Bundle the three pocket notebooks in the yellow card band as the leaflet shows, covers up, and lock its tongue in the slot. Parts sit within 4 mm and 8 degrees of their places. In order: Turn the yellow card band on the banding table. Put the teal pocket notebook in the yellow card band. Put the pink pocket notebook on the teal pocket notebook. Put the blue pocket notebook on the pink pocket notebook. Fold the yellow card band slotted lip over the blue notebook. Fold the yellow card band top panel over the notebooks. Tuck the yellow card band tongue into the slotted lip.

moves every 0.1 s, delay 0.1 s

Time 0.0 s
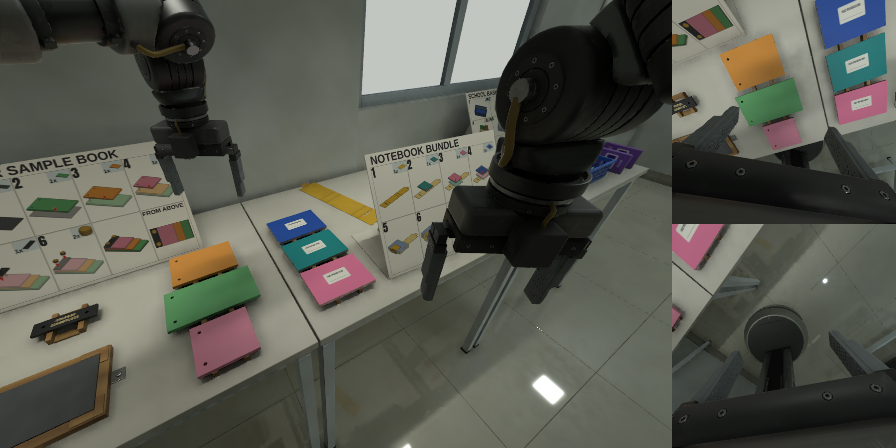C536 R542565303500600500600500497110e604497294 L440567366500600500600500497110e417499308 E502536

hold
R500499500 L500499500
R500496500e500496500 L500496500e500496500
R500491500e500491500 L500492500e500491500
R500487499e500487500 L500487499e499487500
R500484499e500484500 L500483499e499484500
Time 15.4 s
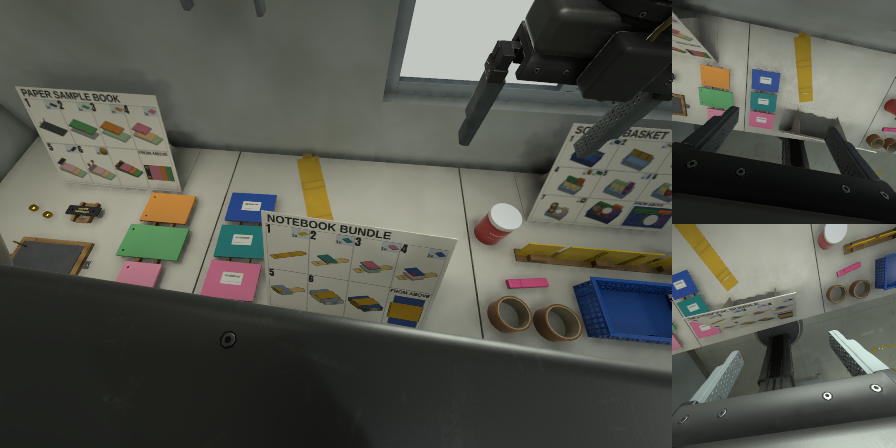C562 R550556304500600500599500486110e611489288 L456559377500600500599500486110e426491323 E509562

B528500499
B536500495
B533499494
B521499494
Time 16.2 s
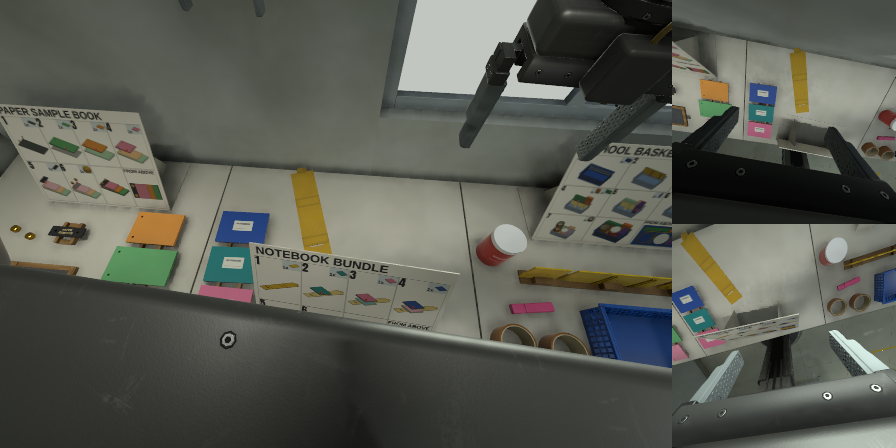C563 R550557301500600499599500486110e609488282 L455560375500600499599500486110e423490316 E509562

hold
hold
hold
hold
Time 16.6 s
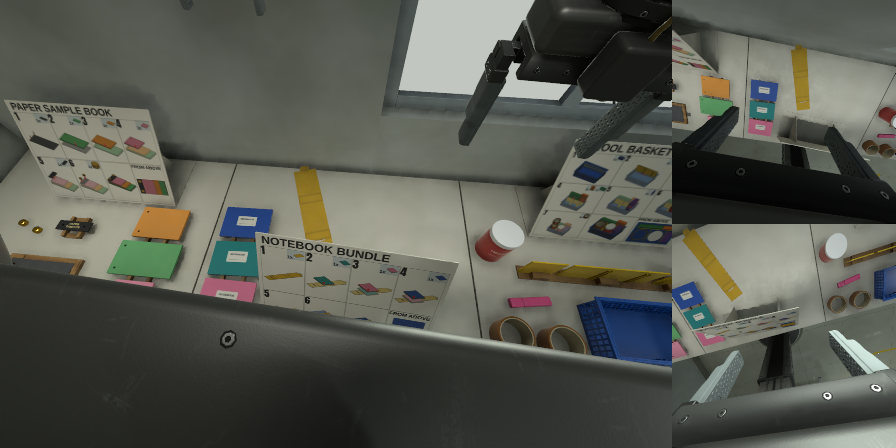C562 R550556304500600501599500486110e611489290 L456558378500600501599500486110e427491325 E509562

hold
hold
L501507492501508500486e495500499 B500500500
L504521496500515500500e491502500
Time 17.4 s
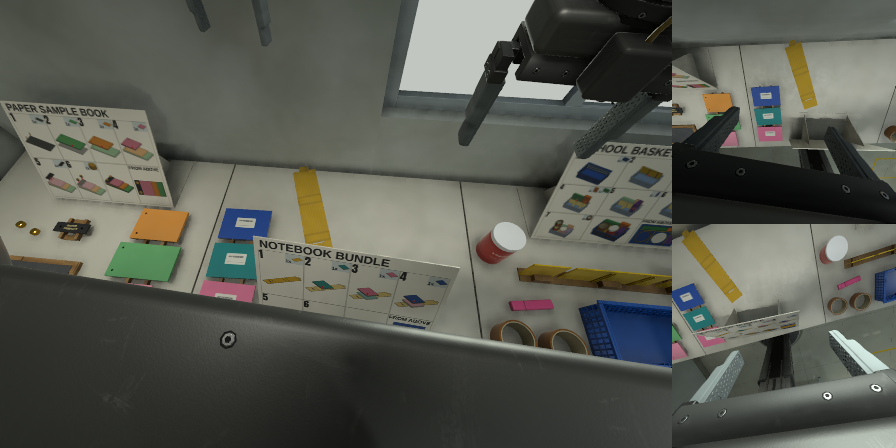C562 R550557304500600500599500486110e610489287 L458569375500600499592500462102e423493323 E509562

L505523492501519500500
L506523494500519500500
L507525496500519500500
L507527497500518500500
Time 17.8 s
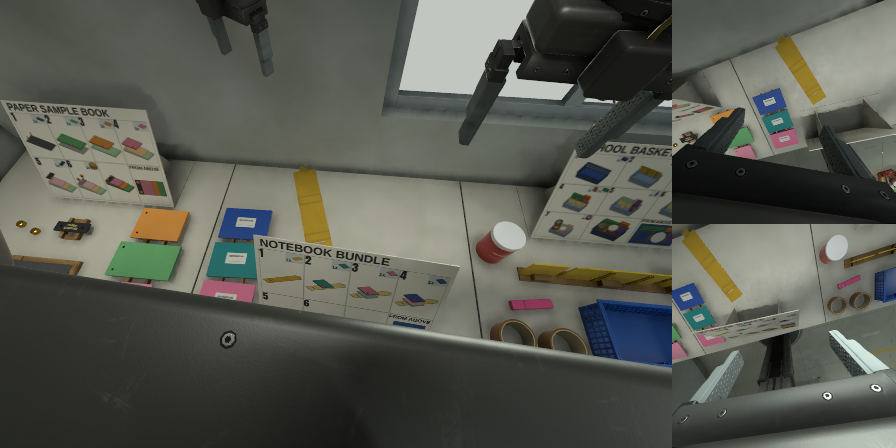C562 R550556304500600500599500486110e611489289 L460579374500600500578500438096e421496326 E509562

L507526495500518499500
L505525493500519499500
L504524493500519500500e497516509
L505525493500519500500
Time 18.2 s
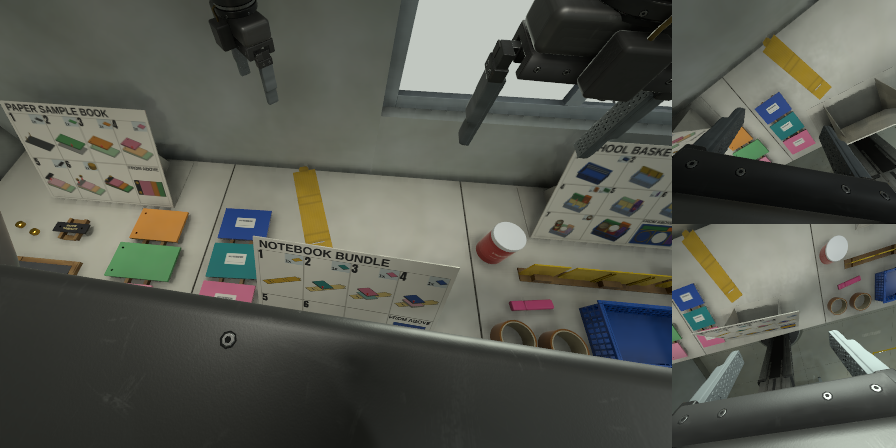C562 R550556304500600500599500486110e610489288 L463590371500600500558500419096e420501328 E509562

L506526495500519500500
L507526496500519500500e501516508
L507525495500518500500e500519509
L506525495500518500500
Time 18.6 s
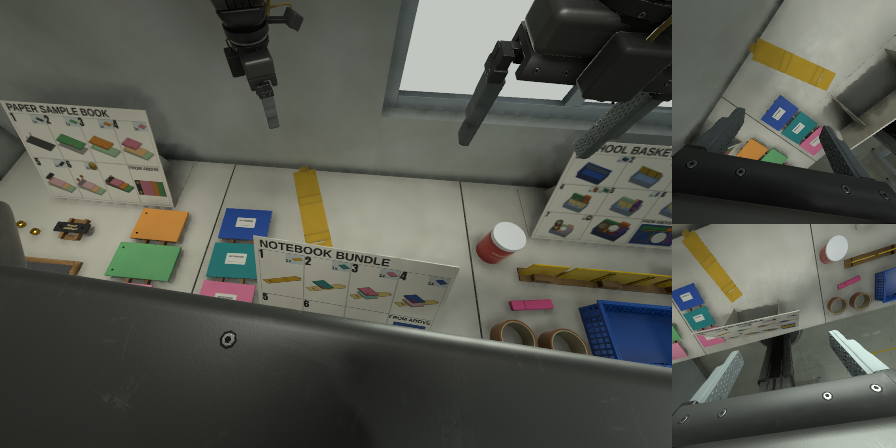C562 R550557304500600500599500486110e611489288 L465601369500600500533500406096e420508332 E509562

L505525495500519500500
L505525494500519500500
L506524495500518500500
L507524495500519499500e503517507
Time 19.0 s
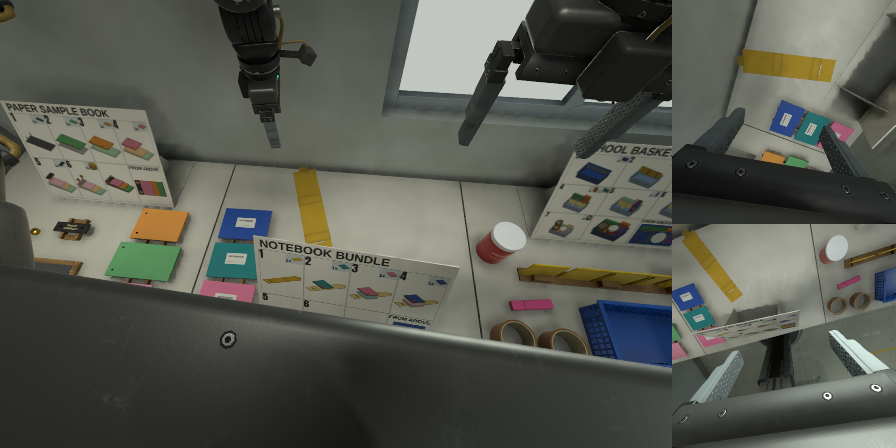C562 R550556304500600500599500486110e611489288 L468611367500600500506500400096e422515335 E509562

L506524495500519499500e501520507
L505525494500519500500e502519506
L505525494500518500500e505515505
L506525494500519500500e507515505
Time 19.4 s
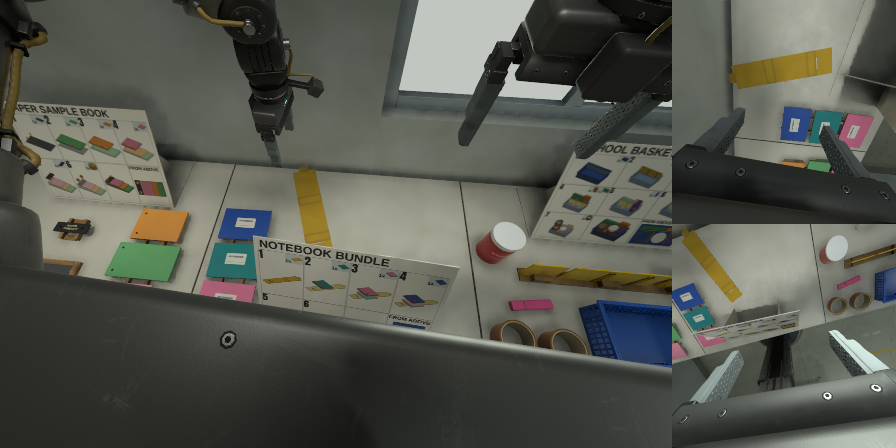C562 R550557304500600500599500486110e611489288 L470622365500600499479499402096e423522338 E509562

L506526495501519500500e506520506
L506526495500519500500e504524506
L505525495500518500500e503518504
L505525494500519500500
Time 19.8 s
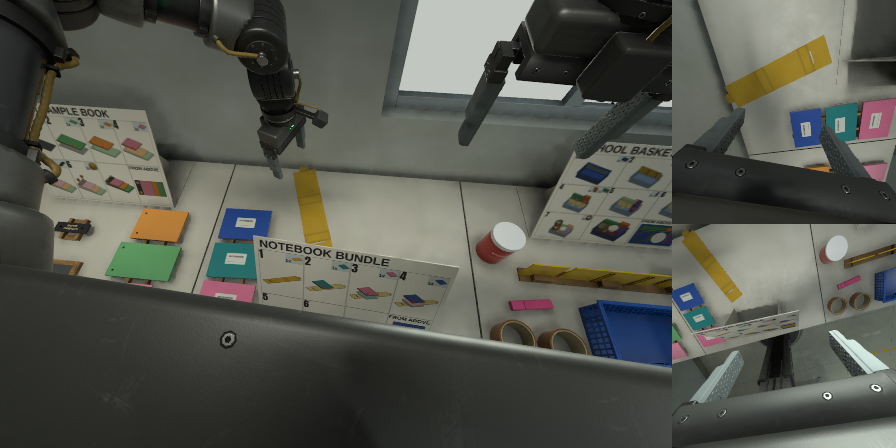C562 R550557304500600500599500486110e610489288 L473633363500600499453499412096e426530341 E509562

L505525493500519500500
L506525494500519499500e505519503
L506525495500518499500e503524503
L505525495501518500500e504521503
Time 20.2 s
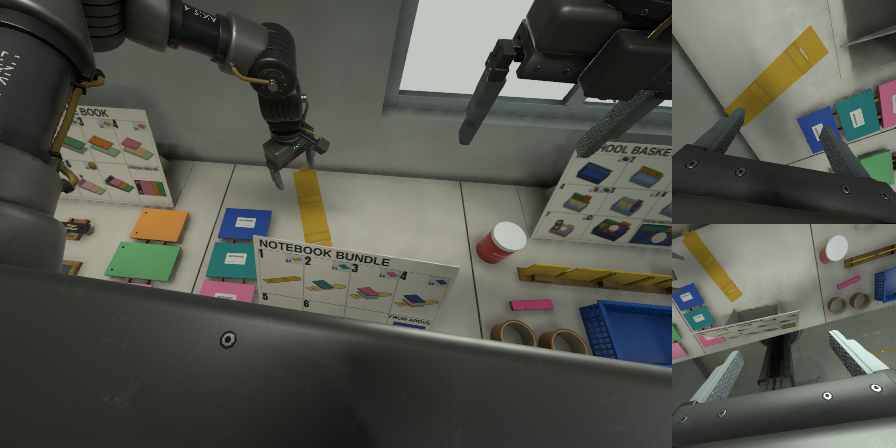C562 R550556304500600500599500486110e610489288 L475643360500600499430499428096e429537342 E509562

L505525495501519500500e508518502
L505525495500519500500e507520502
L506525495500519500500e506524501
L507524495500518500500
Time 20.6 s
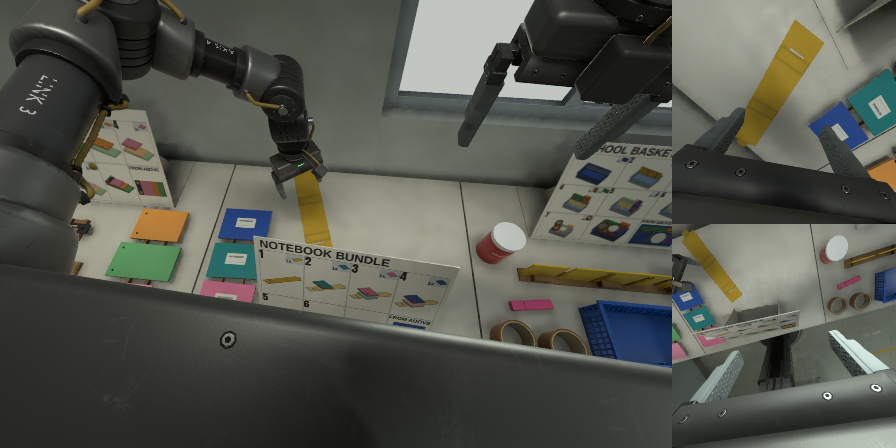C562 R550557304500600500599500486110e611489288 L477655358500600499413499450096e432547343 E509562

L506526494500519500500
L505522496500518499500e508518500
L502514497500511499500e503513500
L501505499e500507500
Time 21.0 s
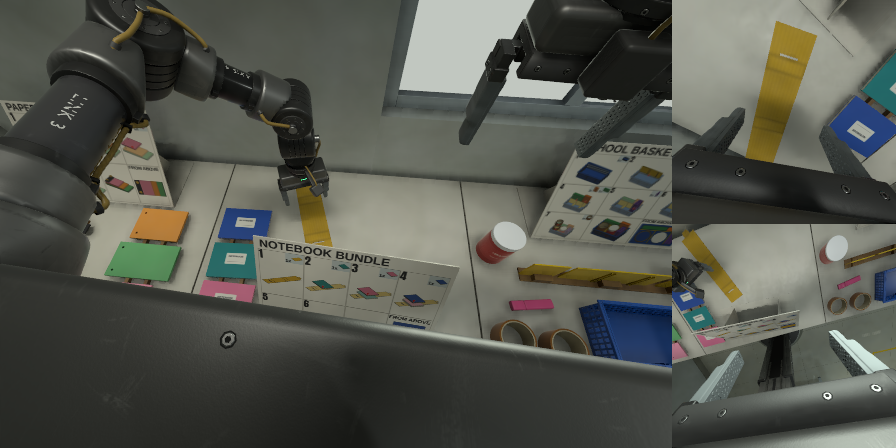C562 R550556304500600500599500486110e610489288 L480664356500600499403500475096e435555343 E509562

hold
hold
L500510503
L501521507501500500500
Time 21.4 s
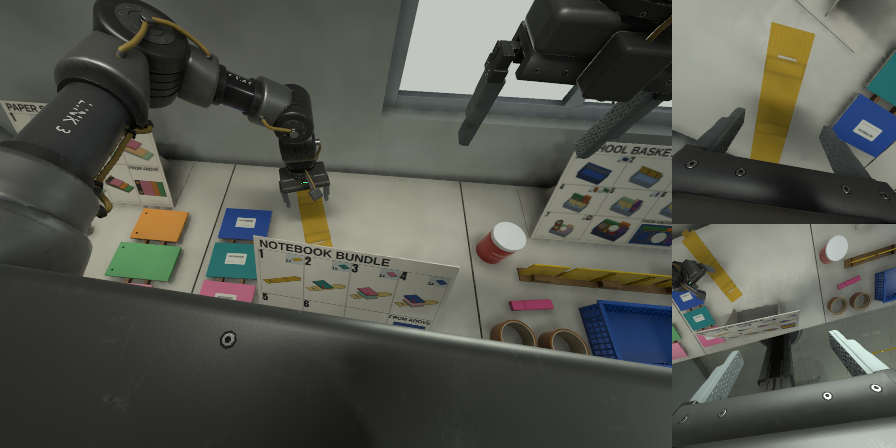C562 R550556304500600500599500486110e611489288 L480666356500600499402500479096e435556343 E509562

L501527508
L502527507e506528496
L501527506e502532494
L501528506501500501500e504532492
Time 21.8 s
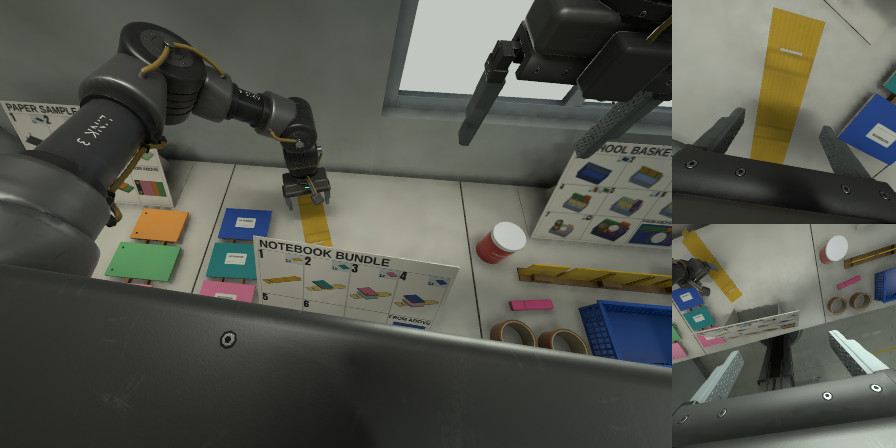C562 R550556304500600500599500486110e610489288 L481676359500600499402500479096e438565342 E509562

L501528507
L501527507
L501521505
L501516501
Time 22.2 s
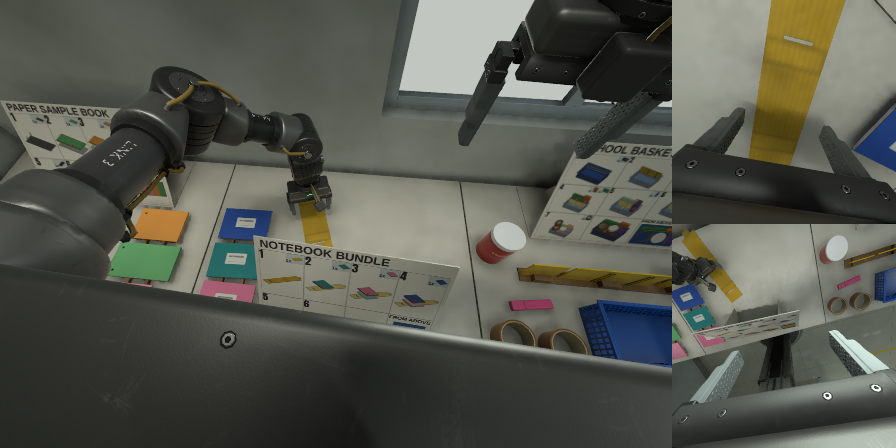C562 R550557304500600500599500486110e611489288 L481688362499600500402499479096e442577339 E509562

L499513500
L499512500
L500507500
hold
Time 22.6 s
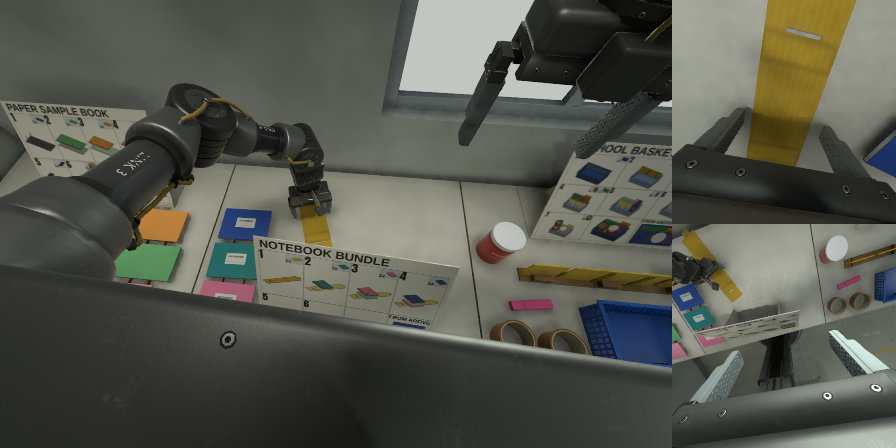C562 R550557304500600500599500486110e611489288 L481694362499600500402499479096e444582337 E509562

hold
hold
L500502500
L500504501
L501504500
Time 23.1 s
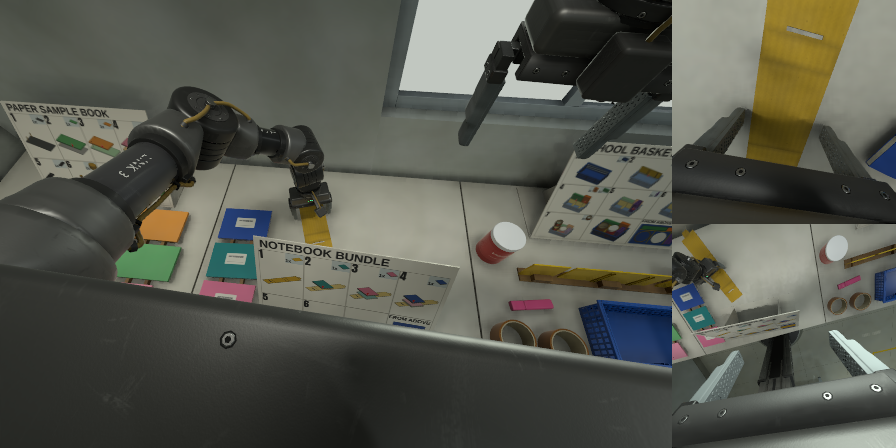C562 R550557304500600500599500486110e610489288 L481695362499600500402499479096e445583336 E509562

L501503500
L501503500500500499500
L500503500
hold
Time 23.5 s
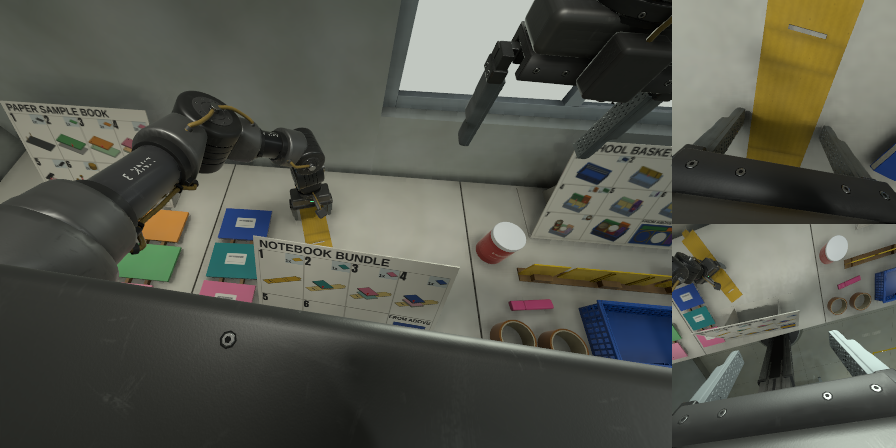C562 R550557304500600500599500486110e610489288 L481696362500600500402500479096e445584336 E509562

hold
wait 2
L500501500500500500497
hold
L500501500500499500497
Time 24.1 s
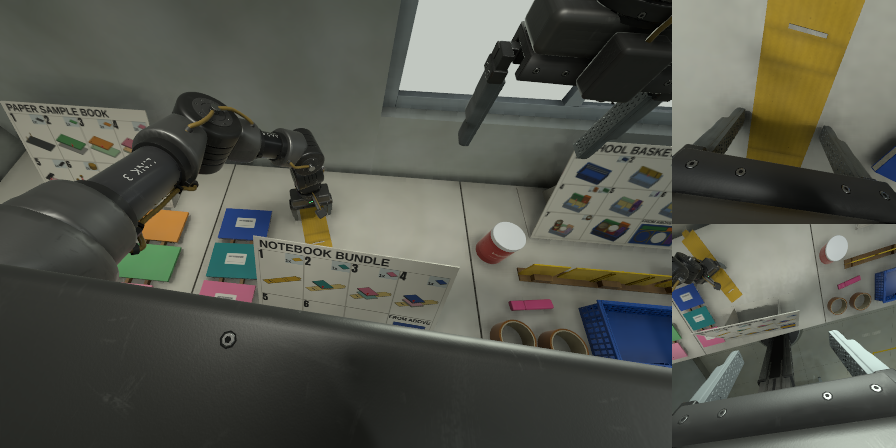C562 R550557304500600500599500486110e610489288 L481697362500600500402500479093e445584336 E509562

hold
L500501499500500500497
hold
L500501500500500500497
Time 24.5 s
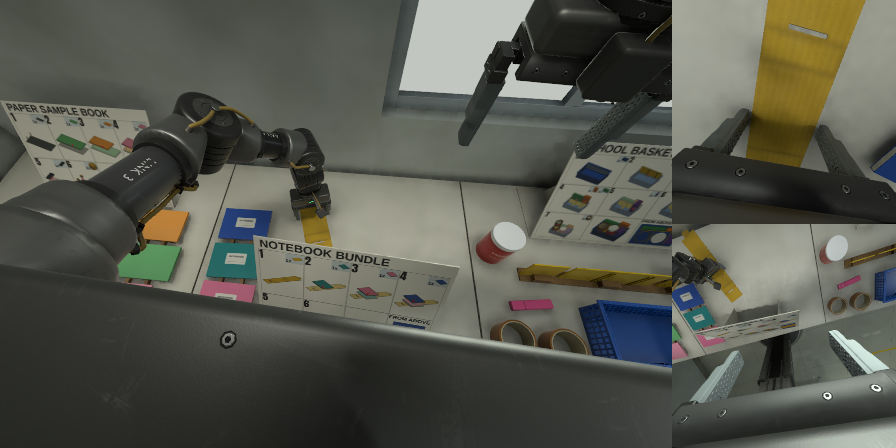C562 R550557304500600500599500486110e611489288 L481697362500600500402500478086e446584336 E509562

hold
L500501500500500500497
hold
L500501500500500500497
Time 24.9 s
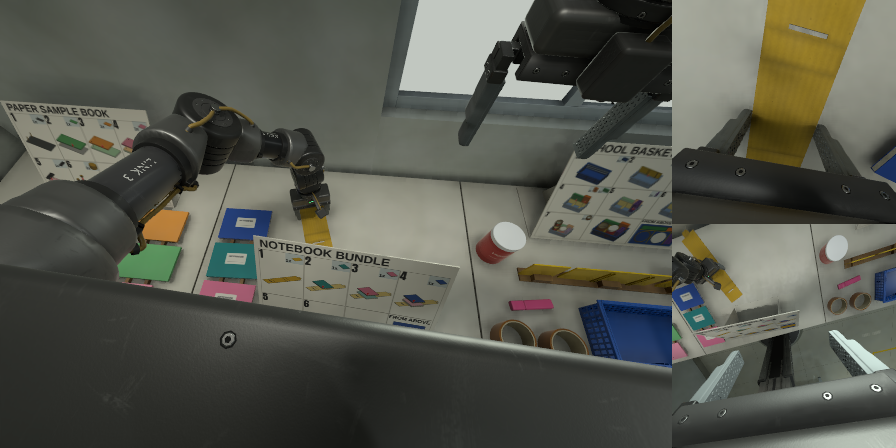C562 R550557304500600500599500486110e611489288 L481697362500600500402500478080e446584336 E509562

hold
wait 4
L500499500
L502497499500499500500
L507497498500495500500
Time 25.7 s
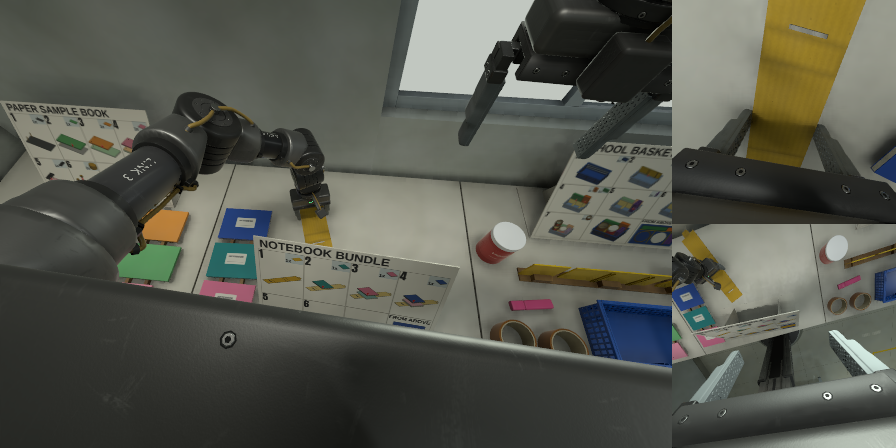C562 R550557304500600500599500486110e611489288 L482697362500600500402500478079e445584336 E509562

L513498496500490500500
L516499495500488500500
L517500496500488500500
L516500497500488500500
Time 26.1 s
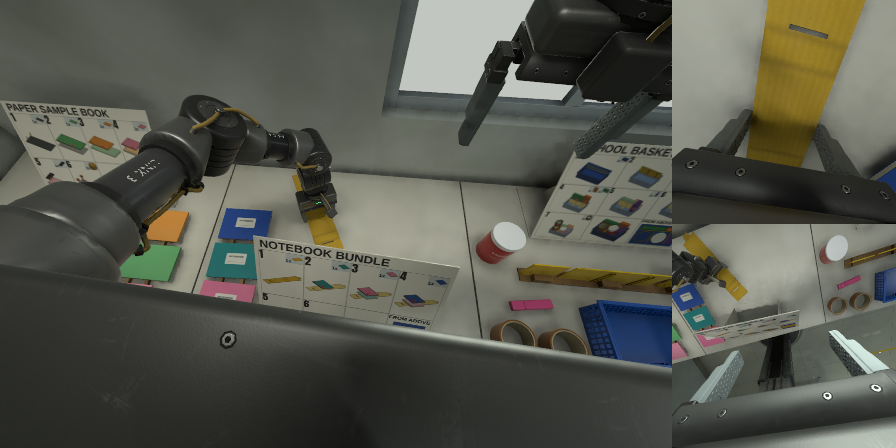C562 R550557304500600500599500486110e611489288 L487696361500600500406500465079e448585335 E509562

L517499497500487500500
L516499496500487500500
L516500494500488500500
L516500495500488500500
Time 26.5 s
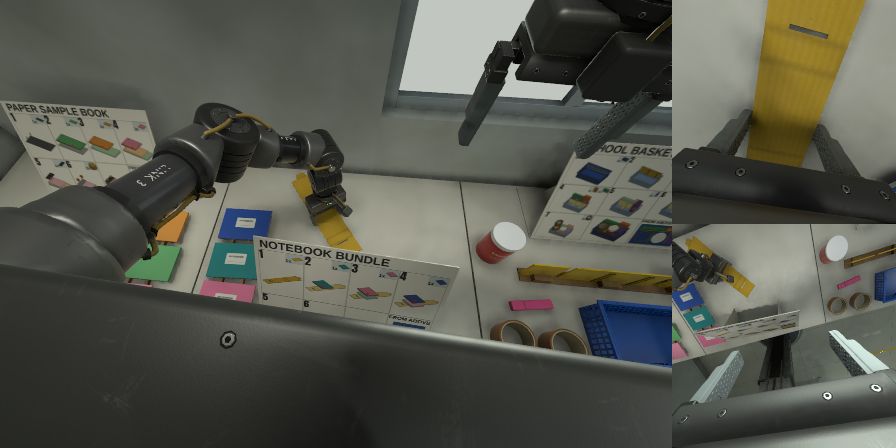C562 R550557304500600500599500486110e610489288 L494696359500600500414500448079e453587333 E509562

L516499495500487500500
L513500495500487500500
L509500494500487500500
L507500493500487500500
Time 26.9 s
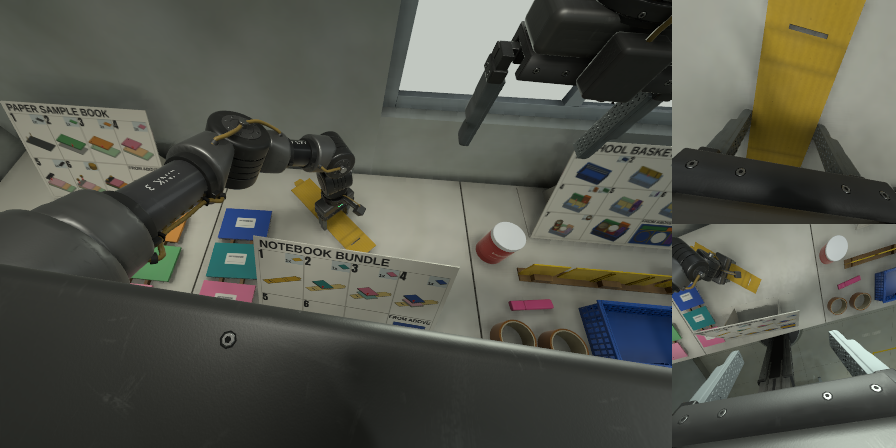C562 R550557304500600500599500486110e610489288 L500696357500600500425500433079e458589332 E509562

L507500494500487500500
L507500493500487500500
L507500493500487500500
L508500493500487500500
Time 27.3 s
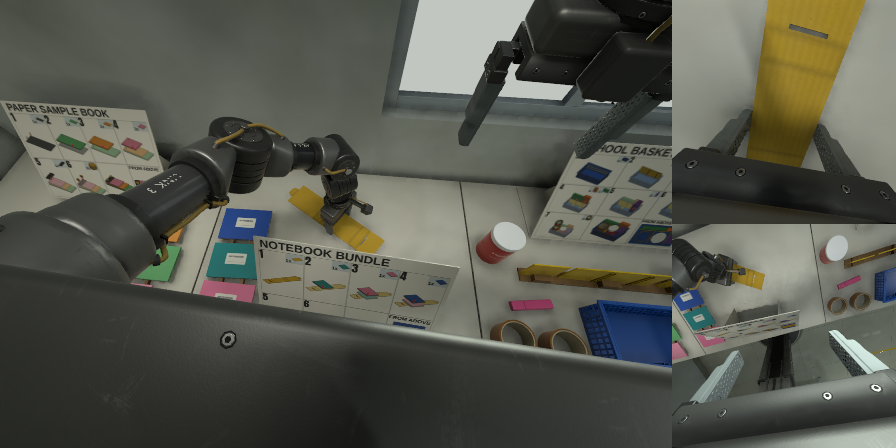C562 R550557304500600500599500486110e611489288 L503696354500600500440500420079e459591330 E509562

L508500494500487500500
L507500494500487500500
L507500493500486500500
L508500493500486500500
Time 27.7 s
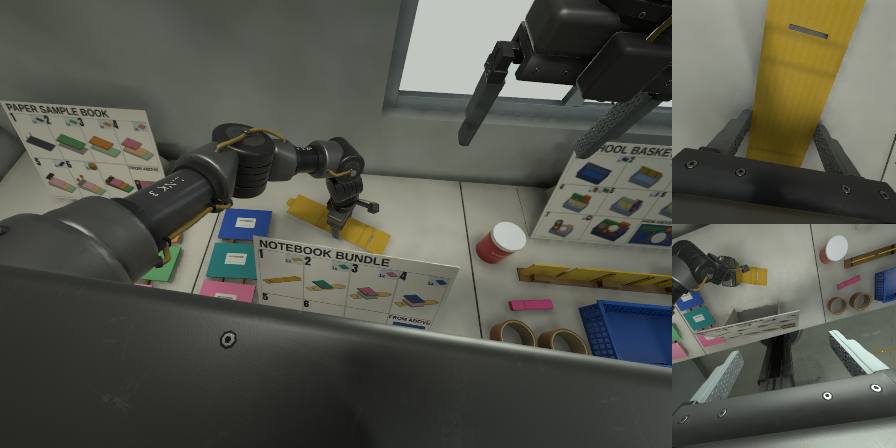C562 R550557304500600500599500486110e610489288 L506696352500600500456500410079e460593329 E509562

L507500493500487500500
L507500494500487500500
L507500494500487500500e504501498
L507500493500487500500
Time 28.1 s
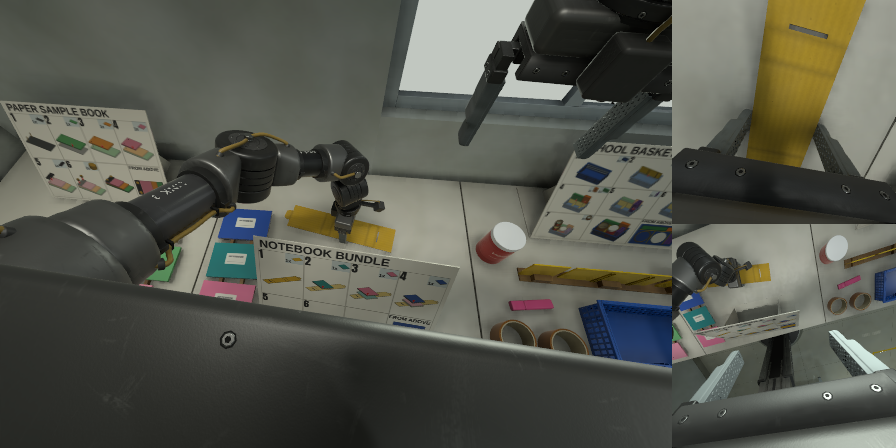C562 R550557304500600500599500486110e610489288 L509696349500600500475500403079e461595328 E509562

L507500494500488500500
L504501496500492500500
L501502499
L499502500
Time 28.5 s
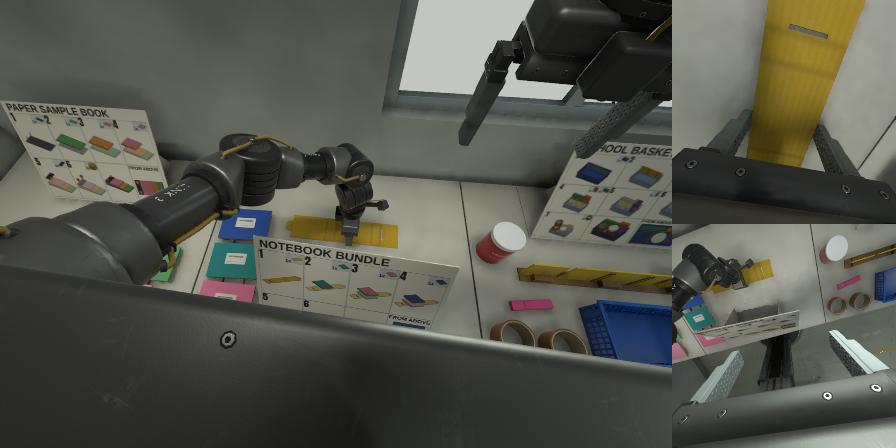C562 R550557304500600500599500486110e610489288 L511696347500600500489500401079e463595327 E509562

L500502500
hold
R500500500
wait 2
L500500500500500500531
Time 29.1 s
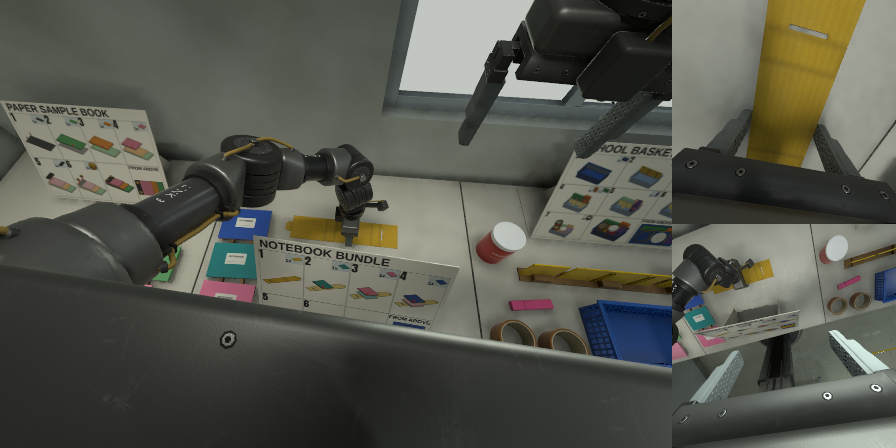C562 R550557304500600500599500486110e610489288 L511697347500600500489500401079e463596326 E509562

L499500499
hold
L499498499
L499493500
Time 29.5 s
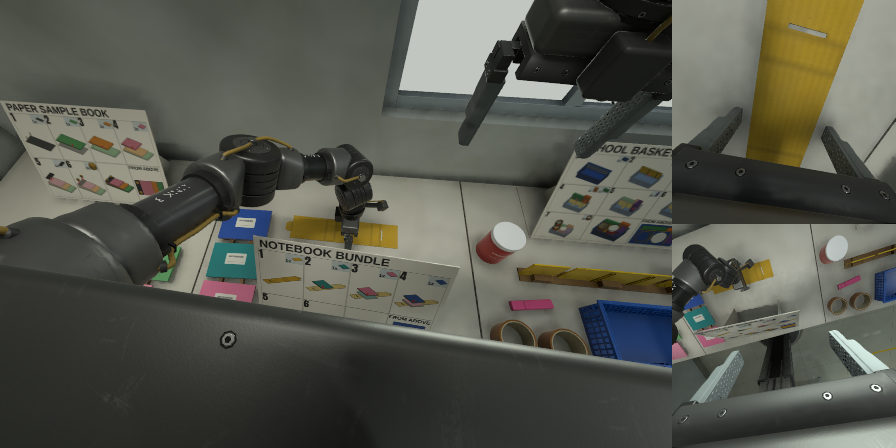C562 R550557304500600500599500486110e610489288 L511696347500600500489500401109e463596327 E509562

L498486501
L498482500
L495482500
L484484502
